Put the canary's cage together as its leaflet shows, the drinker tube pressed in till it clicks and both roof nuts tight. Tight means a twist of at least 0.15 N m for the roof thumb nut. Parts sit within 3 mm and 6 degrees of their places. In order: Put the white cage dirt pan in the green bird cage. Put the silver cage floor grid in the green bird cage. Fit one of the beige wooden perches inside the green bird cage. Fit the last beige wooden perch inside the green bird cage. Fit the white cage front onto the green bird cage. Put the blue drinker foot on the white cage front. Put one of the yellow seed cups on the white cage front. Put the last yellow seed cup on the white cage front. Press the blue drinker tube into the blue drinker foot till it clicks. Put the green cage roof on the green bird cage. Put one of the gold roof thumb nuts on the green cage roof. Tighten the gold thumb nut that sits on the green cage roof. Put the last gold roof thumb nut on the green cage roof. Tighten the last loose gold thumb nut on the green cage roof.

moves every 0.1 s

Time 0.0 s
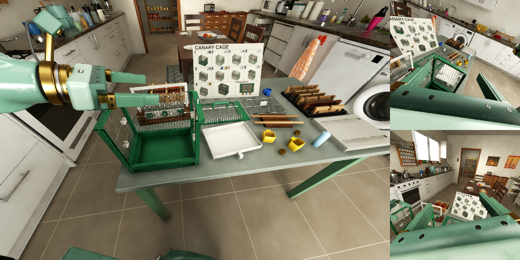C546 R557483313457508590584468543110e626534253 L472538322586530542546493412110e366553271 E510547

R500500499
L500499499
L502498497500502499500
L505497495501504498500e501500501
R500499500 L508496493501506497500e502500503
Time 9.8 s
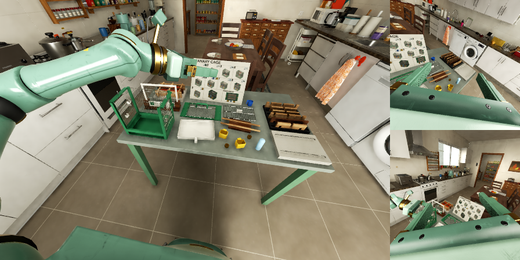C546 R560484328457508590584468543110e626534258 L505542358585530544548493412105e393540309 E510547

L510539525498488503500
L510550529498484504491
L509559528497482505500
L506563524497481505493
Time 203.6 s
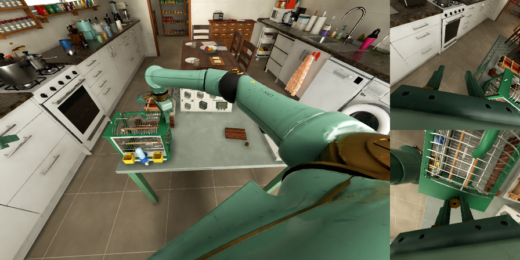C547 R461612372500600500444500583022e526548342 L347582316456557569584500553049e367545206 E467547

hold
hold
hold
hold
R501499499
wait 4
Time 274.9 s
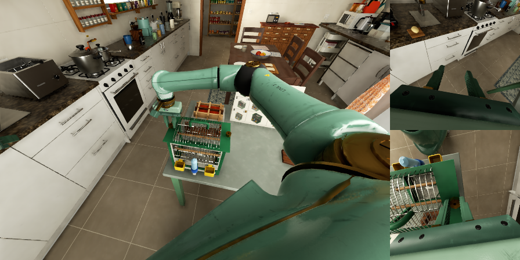C547 R469612362500600499401501515022e538544344 L347582316456557569584500553049e367545206 E467547

R500499499500501500518
hold
hold
R501500500
R501494500
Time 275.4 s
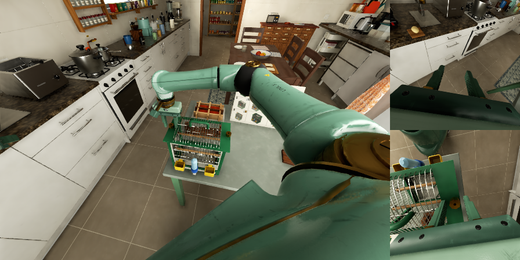C547 R469612362500600499401501516040e538544344 L347582316456557569585500553049e367545206 E467547

R501484500
R502471497
R506462493
R514458484
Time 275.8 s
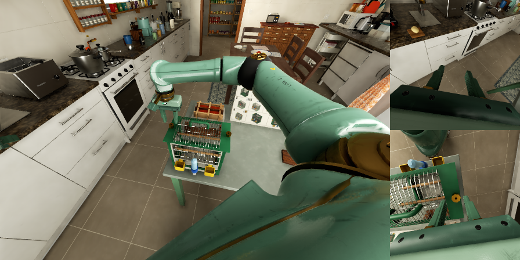C547 R470601361500600499401500516040e540538345 L347582316456557569585500553049e367545206 E467547

R524461471
R530467465
R529473466
R523479472
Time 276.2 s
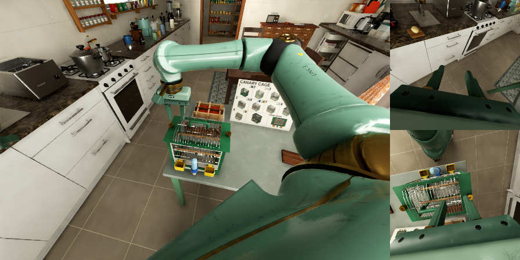C547 R480587348500600500401500516040e552529344 L346582316456557569585500553049e367545206 E467547

R516486480
R510492488
R505496495
hold
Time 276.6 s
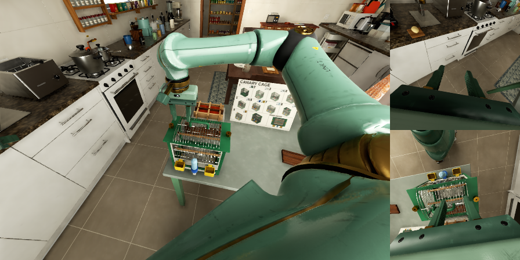C547 R485583343500600499401500516040e557525343 L347582316456557569585500553049e367545206 E467547

hold
hold
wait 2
R501501500
hold
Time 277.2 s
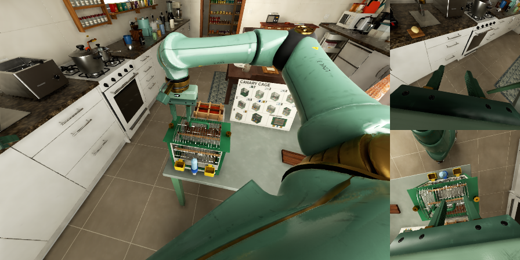C547 R485583343500600499401501516040e557525343 L347582316456557569584500553049e367545206 E467547

hold
hold
R508497490500500500506
R516494480500500500517
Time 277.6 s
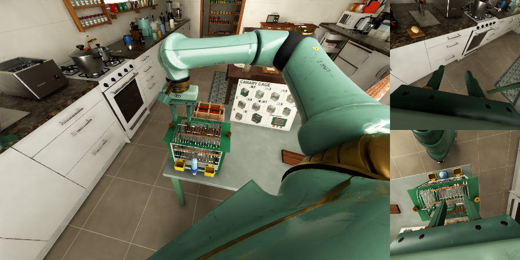C547 R486583341501600499401501516046e558525343 L347582316456557569585500553049e367545206 E467547

R524491471
R528490466500500500510
R530489464
R530488463500500500509
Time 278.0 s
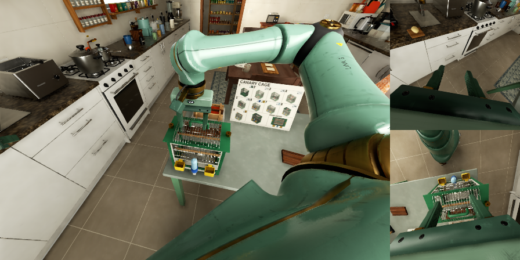C547 R497579328500600499401500516067e568522340 L347582316456557569585500553049e367545206 E467547

R529489465
R526491469499500500504
R520493476
R513495484
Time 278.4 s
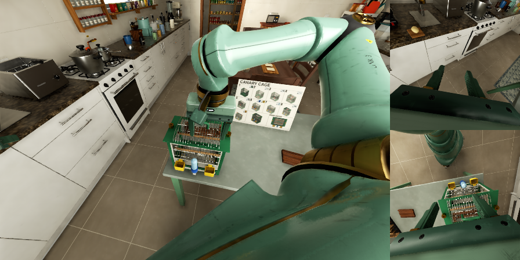C547 R507575316499600499401499516080e577519337 L346582316456557569585500553049e367545206 E467547

R507497492
R502498497500500499500
hold
hold
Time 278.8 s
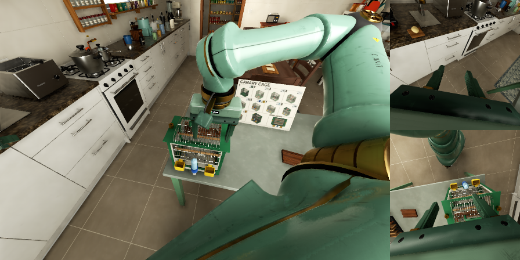C547 R509575314500600499401500516080e577518336 L347582316456557569584500553049e367545206 E467547

hold
hold
hold
hold
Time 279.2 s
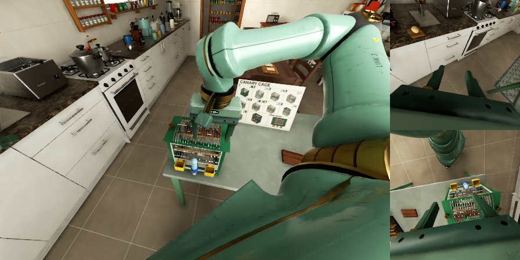C547 R509575314500600499401500516080e577518336 L347582316456557569584500553049e367545206 E467547

hold
hold
hold
hold
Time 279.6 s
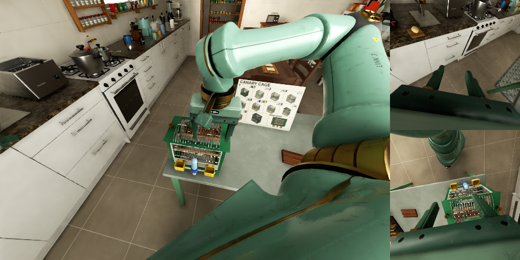C547 R509575314500600499401500516080e577518336 L347582316456557569584500553049e367545206 E467547

done
